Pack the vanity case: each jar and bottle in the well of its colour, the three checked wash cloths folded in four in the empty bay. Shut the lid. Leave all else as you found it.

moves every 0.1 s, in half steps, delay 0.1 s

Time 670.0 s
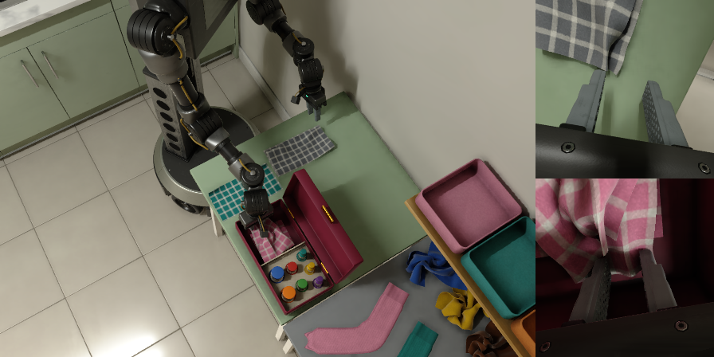C567 R509938391502600497414500449028e465867452 L563927496516595474451531581036e514871575

hold
hold
R498504499499502502494
hold
R497504501500500500497
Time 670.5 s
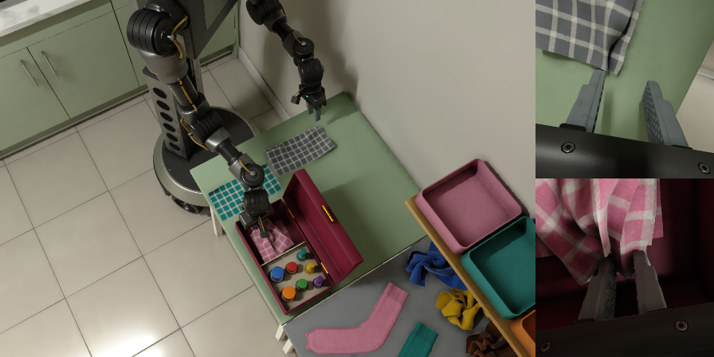C567 R509938391502600498414501449018e466867452 L563927496516595474451531581036e514871575

hold
R498504499500500500496
hold
hold
hold
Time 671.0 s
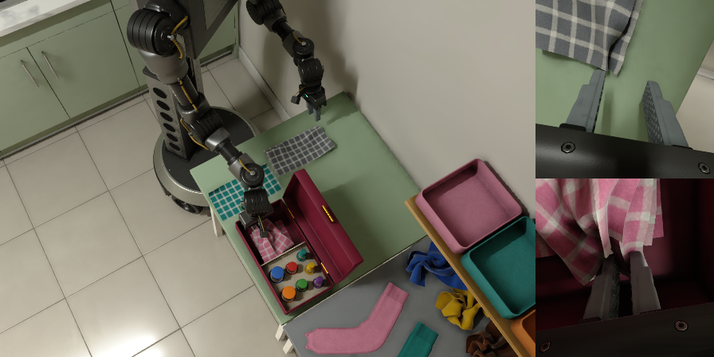C567 R509938391502600498414501449012e466867452 L563927496516595474451531581036e514871575

R497504498499500502496
hold
hold
hold
R497504501502500501495
hold
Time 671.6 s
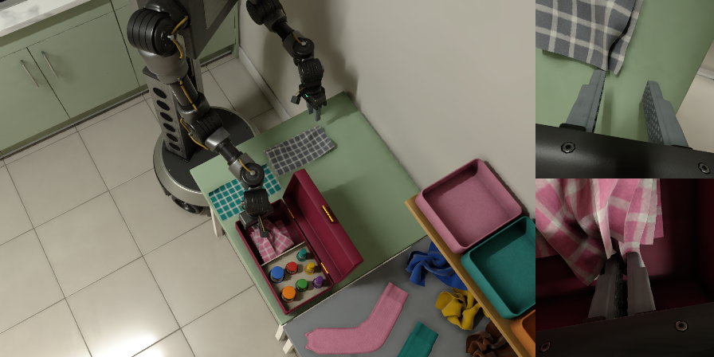C567 R509938391502600497414500449007e465867452 L563927496516595474451531581036e514871575

hold
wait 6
R497502498
R497500498
R498498499
R498496499
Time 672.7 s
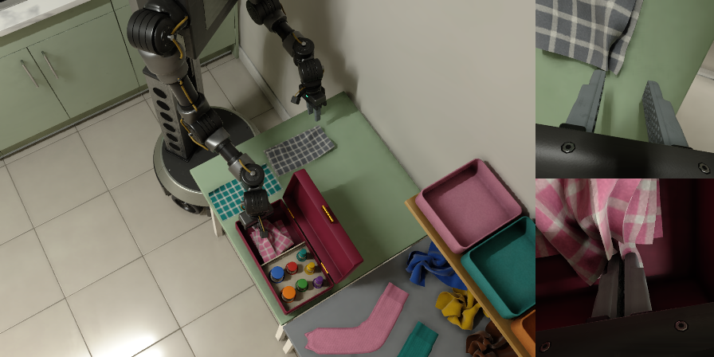C567 R509938391502600498414501449002e465867452 L563927495516595474451531581036e514871575

R500492500
R500490500
R503488499
R502486497
R505484496
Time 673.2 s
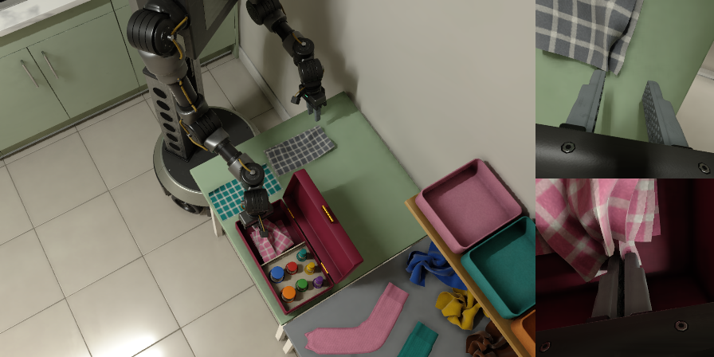C567 R509936391502600498414500449002e464867451 L563927495516595474451531581036e514871575

R505484496
R505484496
R505482496
R507482497
R505486496
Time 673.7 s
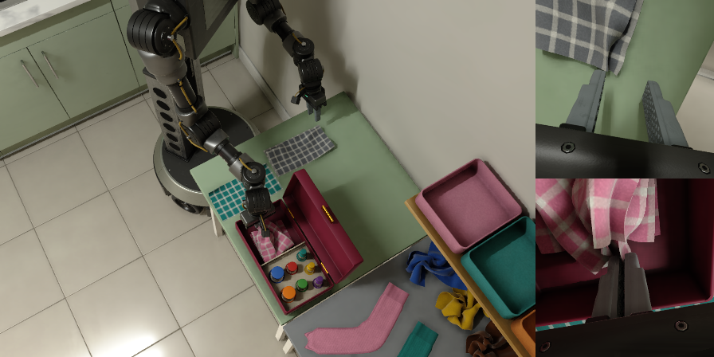C567 R511932390502600498414500449002e464867449 L563927495516595474451531581036e514871575

R504490498
R504492498
hold
hold
hold
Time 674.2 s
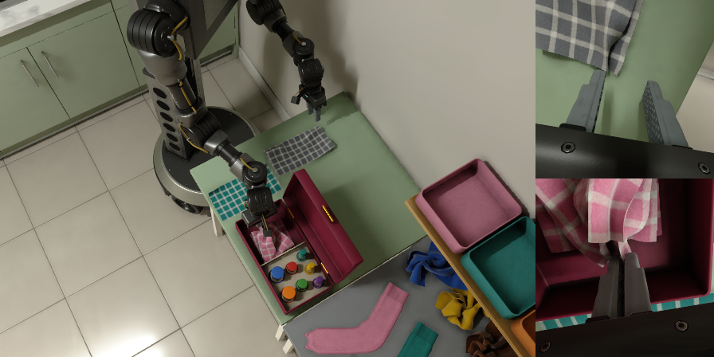C567 R512929389502600498414500449002e464867448 L563927495516595474451531581036e514871575

R500498500
hold
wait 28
R500498500
R501496498
R503492495
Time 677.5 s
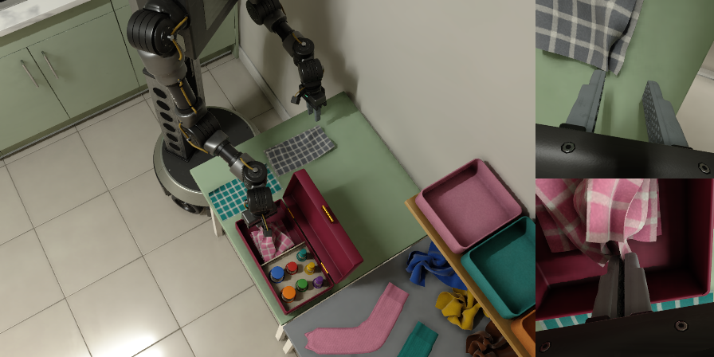C567 R512929389502600498414500449002e464867448 L563927495516595474451531581036e514871575

R506488492498500499500
R508484489
R509480487498500499500
R510476485
R510476485498500499500
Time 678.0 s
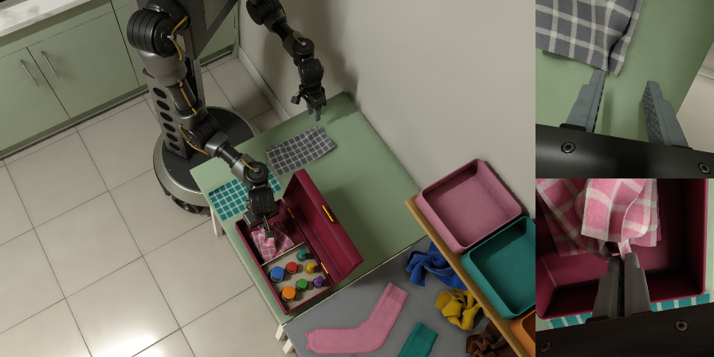C567 R513925387502600497414500449002e464866445 L563927495516595474451531581036e514871575

R510478485
R510480485498500499500
R511480484
R513480482498500499500
R514482480497500498500
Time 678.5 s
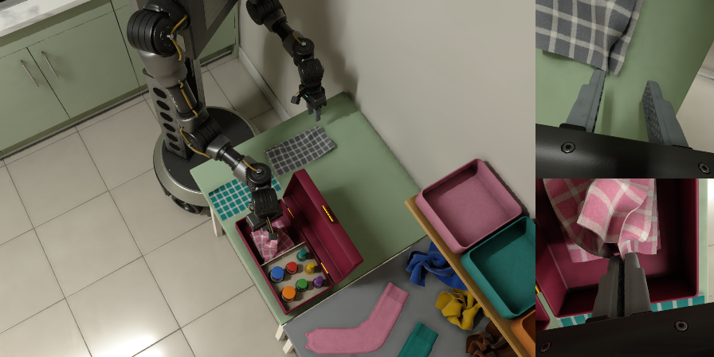C567 R516920382503600496414500449002e465865441 L563927495516595474451531581036e514871575

R514484480
R514484480497500498500
R515484479497500498500
R514488480497500498500
R514488480
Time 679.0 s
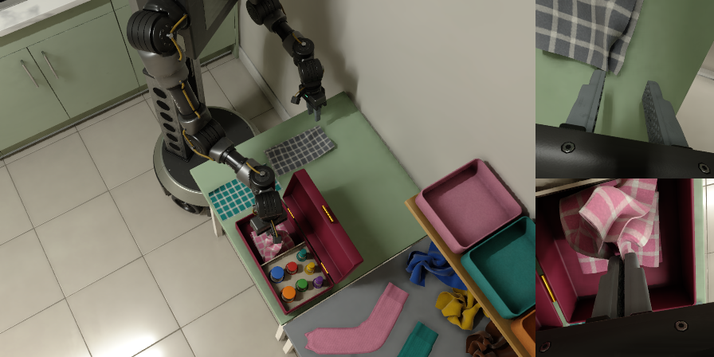C567 R520916377505600493414500449002e468863438 L563927495516595474451531581036e514871575

R513488482497500498500
R510490485
R506494492
R503494495
hold
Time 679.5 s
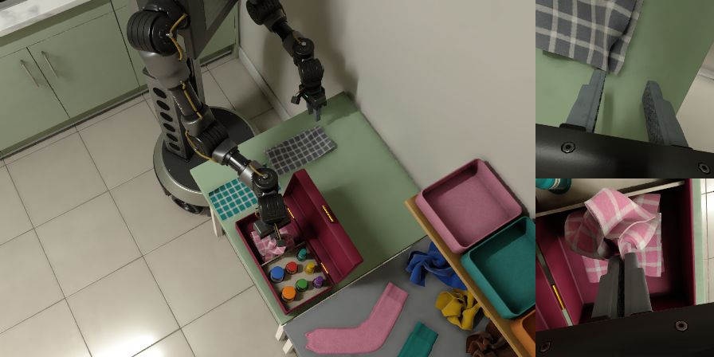C567 R522913374506599491414500449002e471861436 L563927495516595474451531581036e514871575

R501498498
hold
hold
hold
hold
hold
hold
hold
hold
hold
hold
hold
R500500500
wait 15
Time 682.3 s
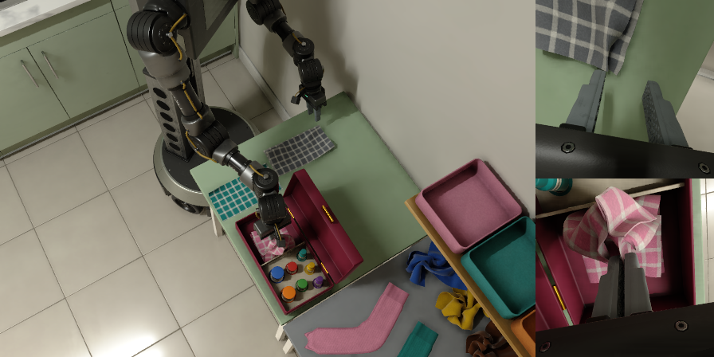C567 R523913373506599491414500449002e471860435 L563927495516595474451531581036e514871575

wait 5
R499502502
R498504503
R495508507500502500500
R494512508
R493516510502502501500
R493518514
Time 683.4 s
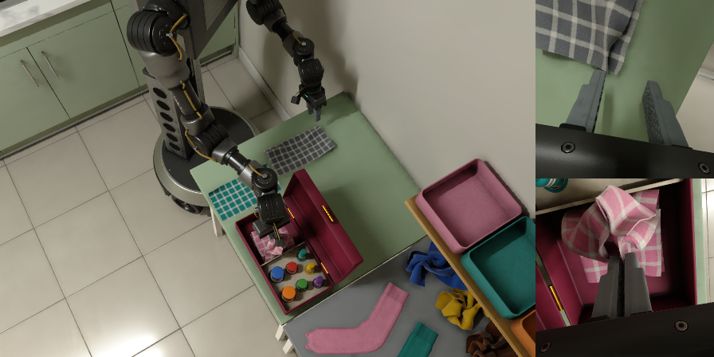C567 R522915374506599491414500450002e471861436 L563927495516595474451531581036e514871575

R491520516503500502500
R490522515
R491522513502502501500
R491522513502502501500
R491520513502502501500
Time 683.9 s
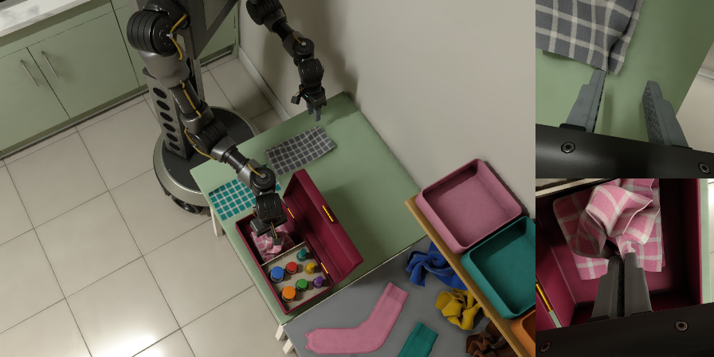C567 R519921378504600493413500450002e470862439 L563927495516595474451531581036e514871575

R491520513502502501500
R491520513502502501500
R489520512
R490518510502500501500
R493518510503500502500
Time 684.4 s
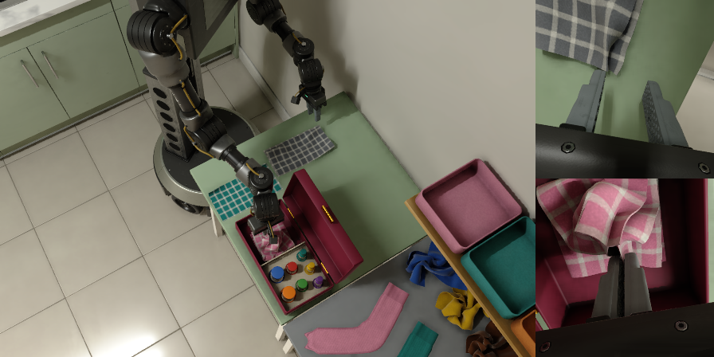C567 R517926381503600495413500452002e469864442 L563927495516595474451531581036e514871575

R493518510
R493516510
R492516509502502501500
R494516508
R494516508
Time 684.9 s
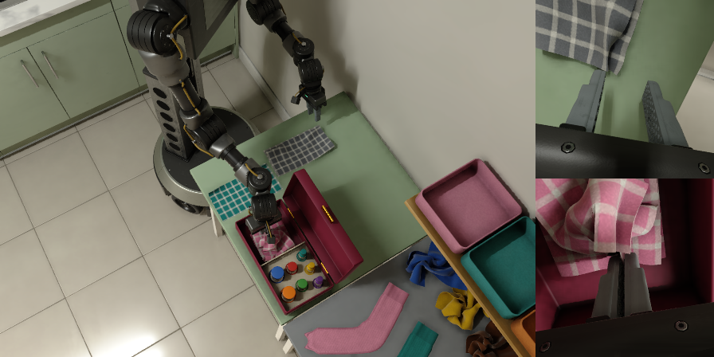C567 R515930384501600497412500452002e469864444 L563927495516595474451531581036e514871575

R495514507
R495510504
R495508504503500499500
R498506503
R499504502500500500500
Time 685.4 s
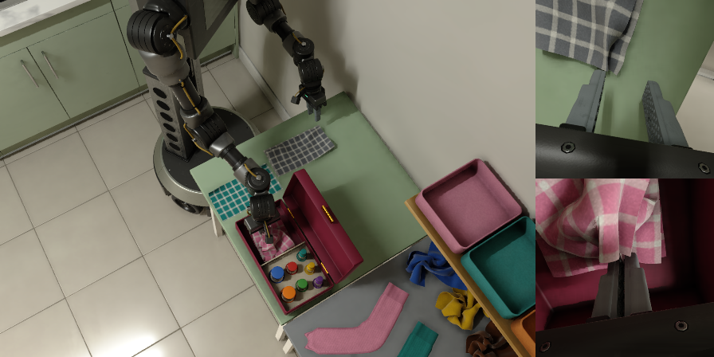C567 R514933385502600498412500452002e469865446 L563927495516595474451531581036e514871575

hold
hold
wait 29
R500502500
hold
R500504500
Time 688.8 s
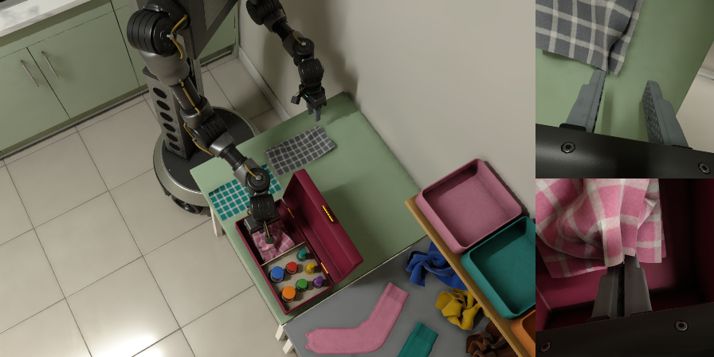C567 R514934385501600498412500452002e469865446 L563927495516595474451531581036e514871575

R499504502
R499508502
R499510502
R502510501
R500508500
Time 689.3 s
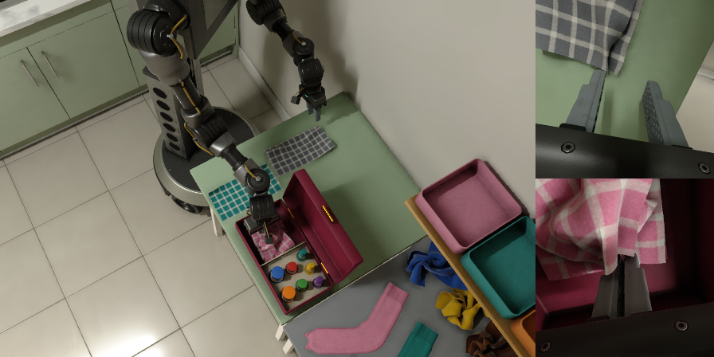C567 R514936385501600498412500452002e470865446 L563927495516595474451531581036e514871575

R500508500
R500506500
R500506500
hold
hold
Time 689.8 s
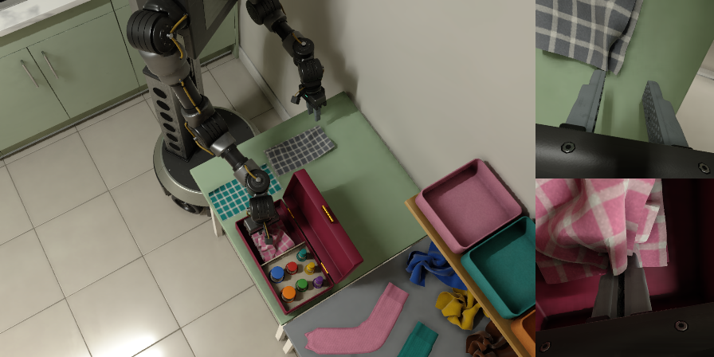C567 R514937385502600497412500452002e470864446 L563927496516595474451531581036e514871575

hold
hold
R499504502502500501515
R499504502502500501506
hold
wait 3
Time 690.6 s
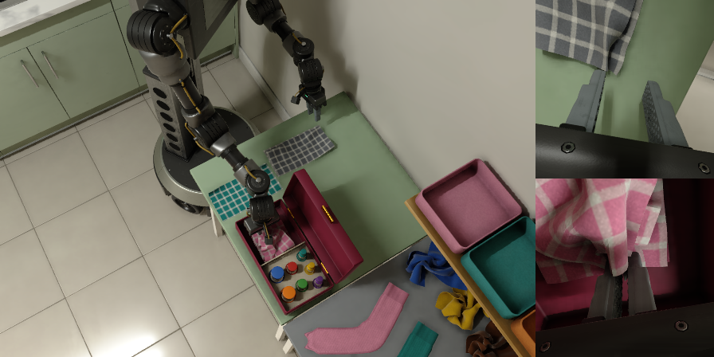C567 R514937385502600498412500452007e470864446 L563927495516595474451531581036e514871575

R498504499500500500508
hold
hold
hold
R499502502499500502508
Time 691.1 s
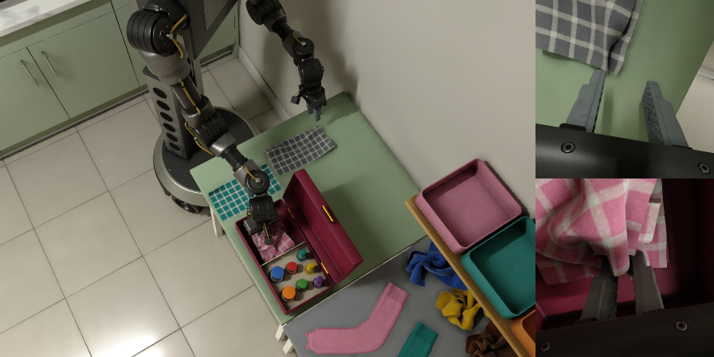C567 R514937385502600498412501452015e470864446 L563927495516595474451531581036e514871575

hold
R500502500500500500507
hold
R502502501500500500508
hold
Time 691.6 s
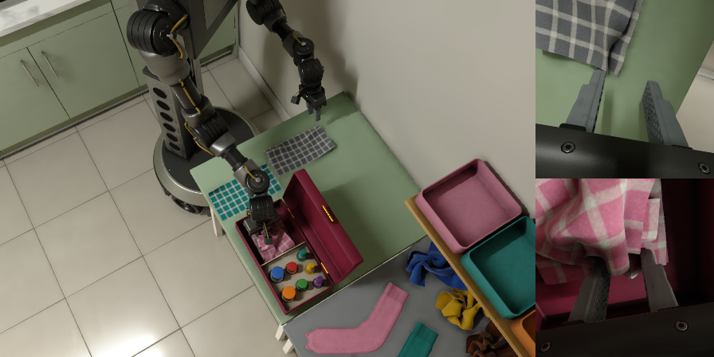C567 R513937385502600498412500452036e470864446 L563927495516595474451531581036e514871575

R502502501500500500508
hold
R499502502502498501508
hold
R500502500
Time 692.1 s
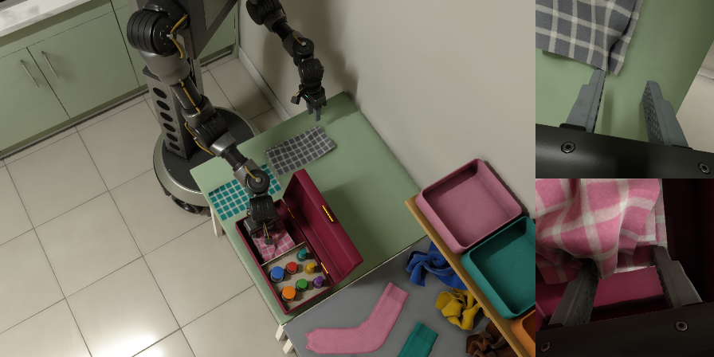C567 R514937385502600498412500452053e470864446 L563927495516595474451531581036e514871575

hold
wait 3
R500498500
R499494502
R499490502
R499486502
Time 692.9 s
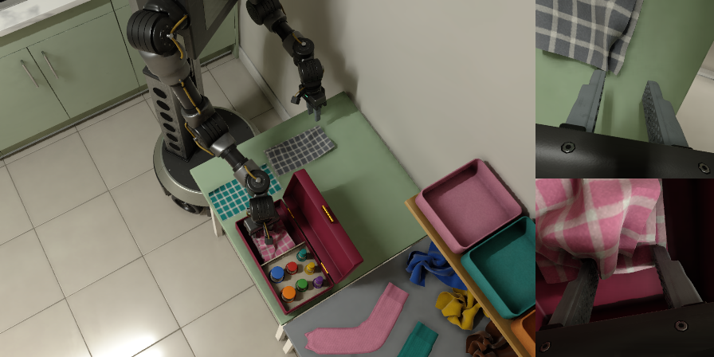C567 R514937385502600498412500452053e470864446 L563927495516595474451531581036e514871575

R500482500
R502482501
R502480501500502500506
R502480504
R504478505500500500512
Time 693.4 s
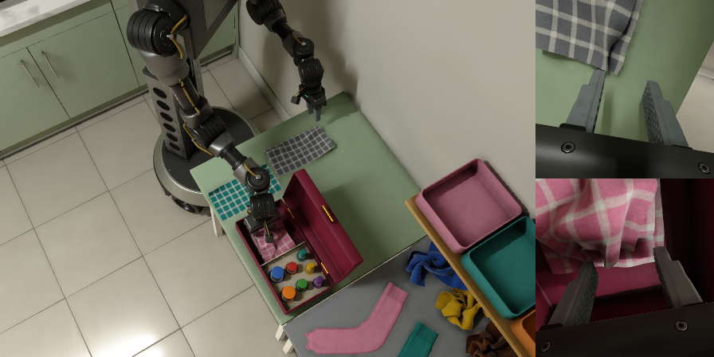C567 R514932386501600498412500452053e468865446 L563927495516595474451531581036e514871575

R505478506
R508478506500500500505
R508482506
R508486506
R505490506
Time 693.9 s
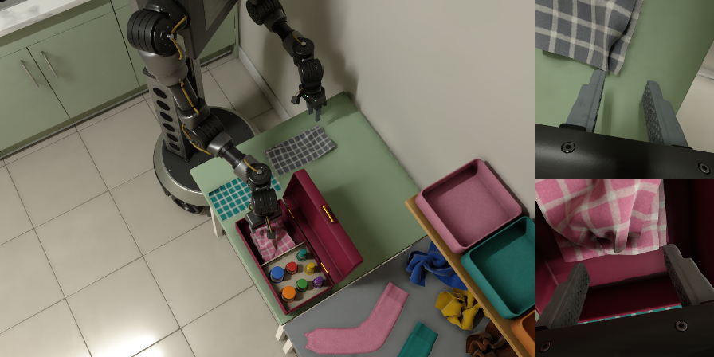C567 R515927387501600498412500452070e466865445 L563927495516595474451531581036e514871575

R502494504
hold
hold
hold
R501502498
R501504498500500500494
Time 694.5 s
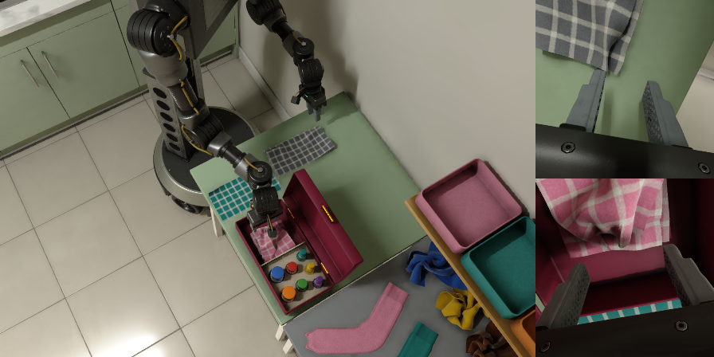C567 R516926388501600498412500452070e466865445 L563927495516595474451531581036e514871575

R501508498
R501512498501502498491
R502514497501504498500
R503518495501504498495
R501520496501504498500
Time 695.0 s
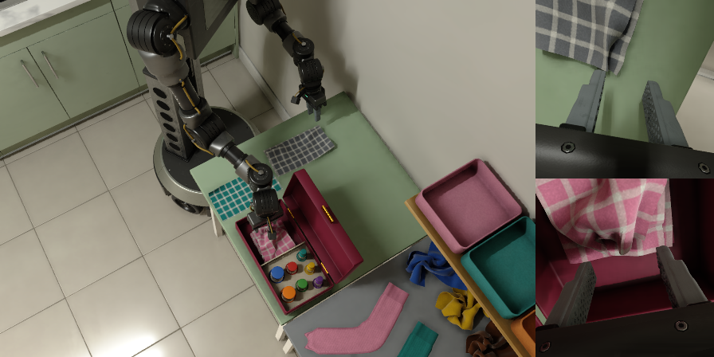C567 R517928387502600498411501454053e468865445 L563927495516595474451531581036e514871575

R499522497
R501520498e520494502
R502518497e519494501
R503516499
R500516500500500500500
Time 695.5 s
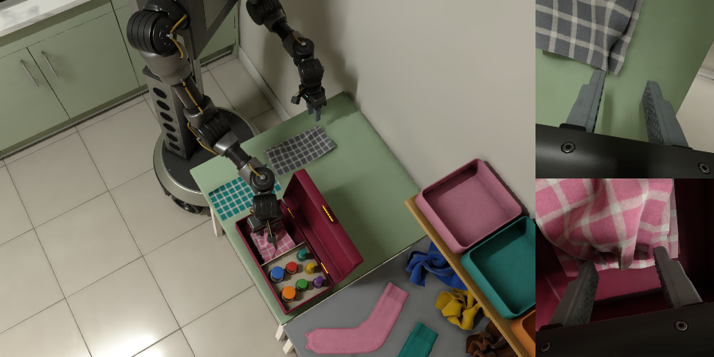C567 R517934386503600499411502455053e473864446 L563927495516595474451531581036e514871575

R500512500
R500510500
R500508500
R500508500
hold
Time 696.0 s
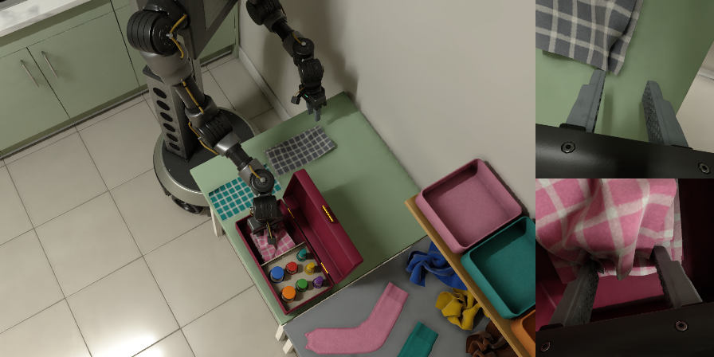C567 R517937386503600499411502455053e474863446 L563927495516595474451531581036e514871575

hold
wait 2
R500502500
R500504500500500500506
R502502501
R503502502500500500513
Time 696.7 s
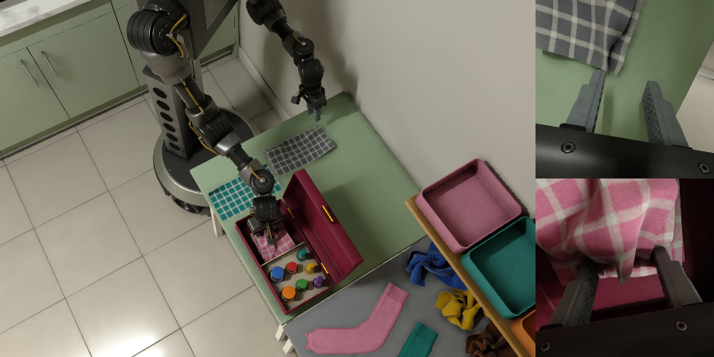C567 R517937386503600499411502455053e474863446 L563927495516595474451531581036e514871575

R503502502
R504502501500498500506
R504502501
R504500501500498500506
R504502501
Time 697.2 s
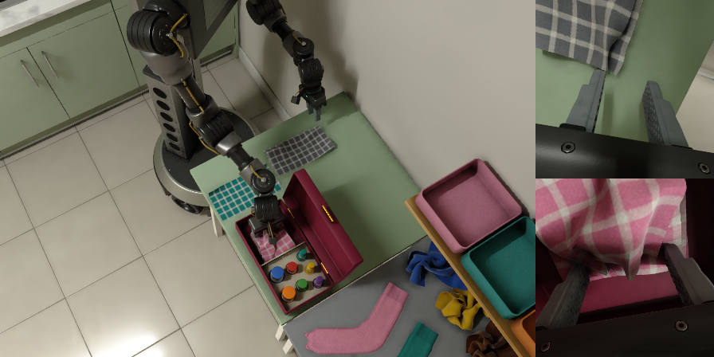C567 R518937387503600499411502454072e475863446 L563927495516595474451531581036e514871575

R504502501500500500507
R506500502
R503502502500498500506
R503502502
R504500501500498500506
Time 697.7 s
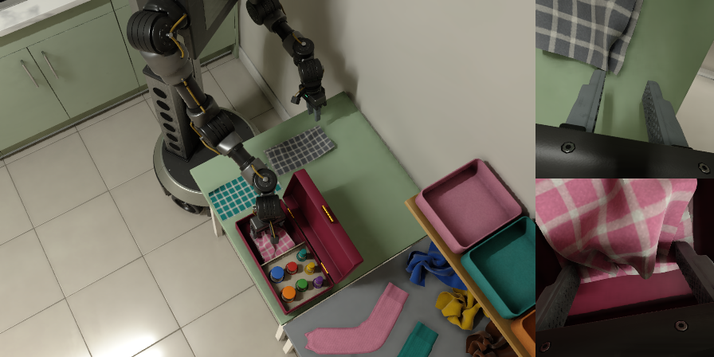C567 R519938387502600499411502454091e475862446 L563927495516595474451531581036e514871575

R506500502
hold
hold
R502500501
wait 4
R500498500
R500494500
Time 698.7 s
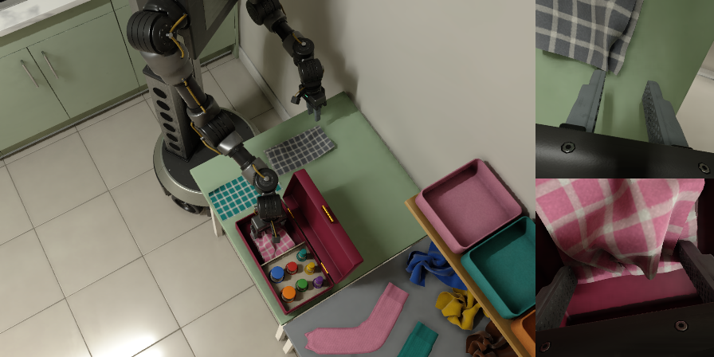C567 R520937387502600499412501453097e476862446 L563927495516595474451531581036e514871575

R497492501500500500493
R496490499
R493488500500500500487
R491490499
R491494499502500501491
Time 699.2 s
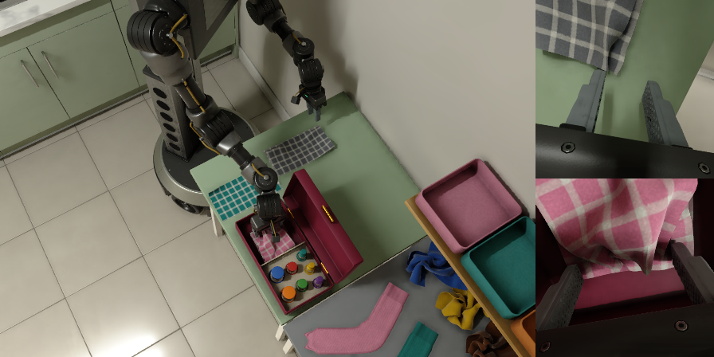C567 R519935387502600499412501453082e474863446 L563927495516595474451531581036e514871575

R492496497
R491496496500502500491
R491498496
R491498496500502500492
R492500497
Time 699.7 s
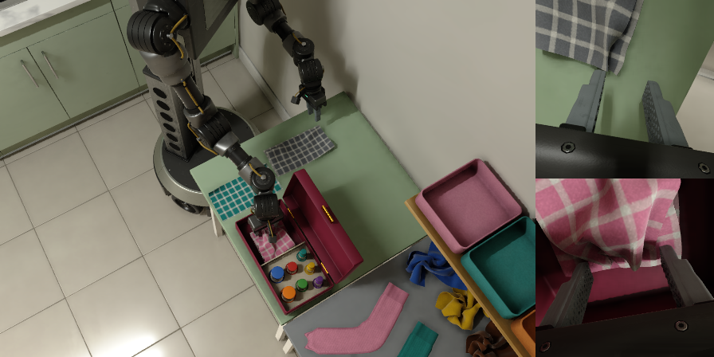C567 R517934387502600499411501454064e472864446 L563927495516595474451531581036e514871575

R494502498
R496504499
R496506499
R498508499
R500508500
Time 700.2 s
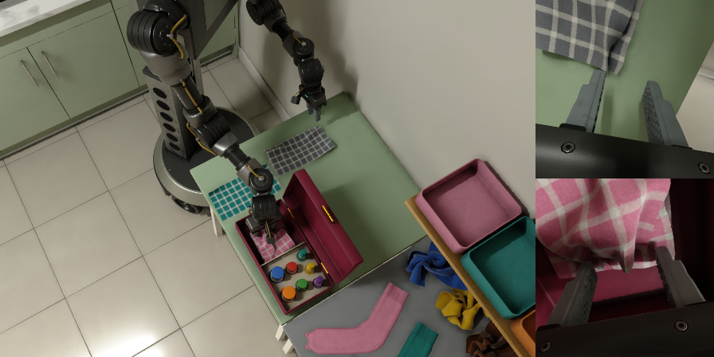C567 R515935386502600499411501454056e472864446 L563927495516595474451531581036e514871575

R500508500
R500510500
R500508500
R500506500
R500504500
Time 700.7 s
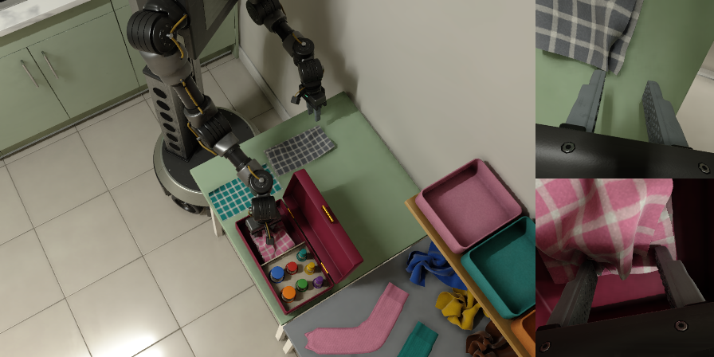C567 R515937386502600499411501454056e473863446 L563927495516595474451531581036e514871575

hold
hold
R503504502500500500506
R506504502500502500512
R508502503
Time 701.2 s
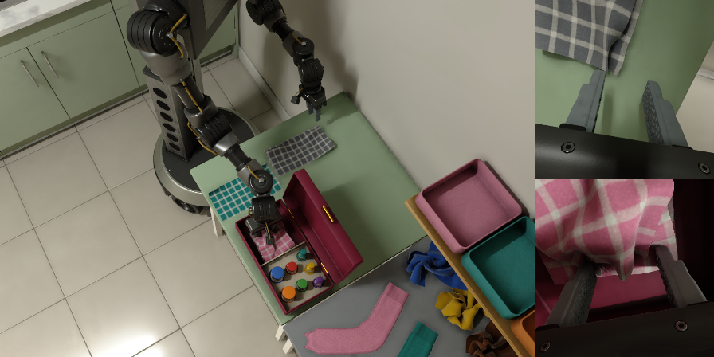C567 R515937386502600499411502454057e473863446 L563927495516595474451531581036e514871575

R505502503500500500506
R507502505
R507502505
hold
hold
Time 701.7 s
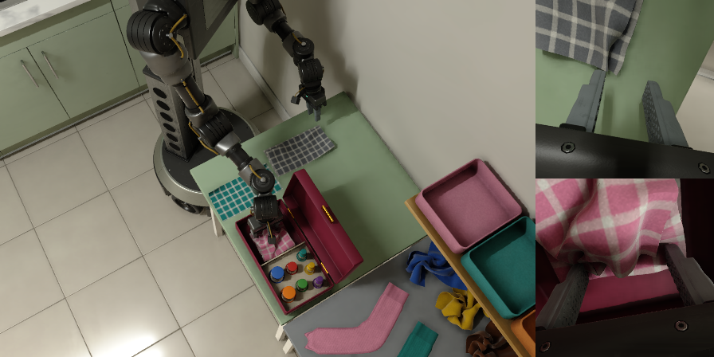C567 R517937387502600499411502455073e474863446 L563927495516595474451531581036e514871575

hold
R505502503500500500506
R507502505500500500511
R508502506
R508502506502500501510
R508502506
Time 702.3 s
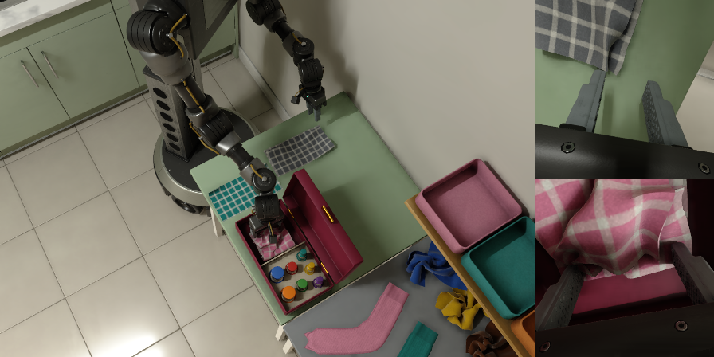C567 R518937387502600499411501455084e474863446 L563927495516595474451531581036e514871575

R507502505500500500505
R507502505
R507502505500500500503
R507502505
R505502503
